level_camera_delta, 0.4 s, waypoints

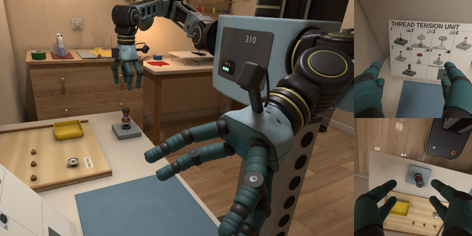R -165 242 887, 0 100 1, 66 0 -75, 63, tips 19 -38 131, 19 41 131, -19 41 131, -19 -41 131. L 26 178 219, -74 47 -49, -55 0 83, 112, tips 19 66 131, 19 -66 131, -19 -66 131, -19 66 131. Base. Camera 428, 2 38 92, 100 -6 0

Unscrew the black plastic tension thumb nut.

R505536482500472500482t500508500i500490500m500490500r500510500 L500500500500500500500 B500500500
